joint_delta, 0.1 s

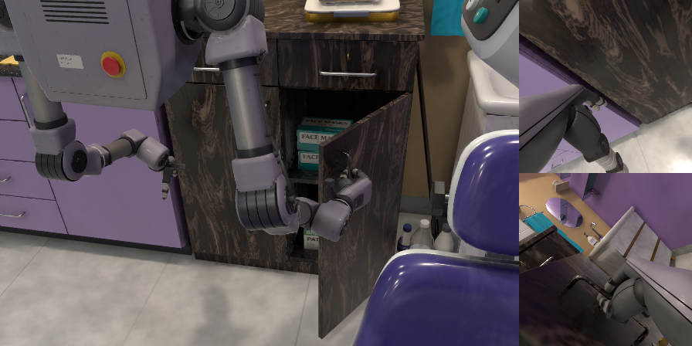R joints -28 14 83 29 32 76, 356 -386 696, 88 47 -9, 47 -88 0, 0, tips 15 45 120, 21 52 125, 5 50 124, -12 42 58, -27 39 54. L joints -12 -2 85 150 38 -150, 384 198 543, 3 16 -99, -96 -26 -7, 96, tips 15 12 123, 26 -105 124, 5 -106 125, -16 -106 122, -40 -102 103. Torso joints 397. Base. Camera -777 -563 1468, 78 29 -56, 31 -95 -6

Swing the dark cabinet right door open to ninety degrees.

R496524483496517530500t505528484i499484492m500487492r500501498l500501498 L500500500499500500500
